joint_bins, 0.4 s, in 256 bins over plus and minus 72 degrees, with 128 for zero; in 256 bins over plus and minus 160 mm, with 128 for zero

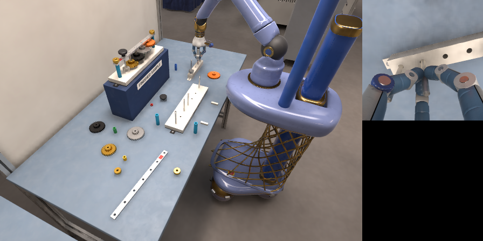R joints 16 46 -13 96 16 39 -85, 510 -215 79, 1 0 -100, 67 74 0, 2, tips 0 -7 146, 10 5 146, -8 4 146. Torso joints 589. Base. Camera 14 1005 822, 32 -62 -71, -89 -45 0

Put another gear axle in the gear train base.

128 125 127 128 127 130 128 0 128 124 131 132 130 131 123 131 132 128 128 128 128
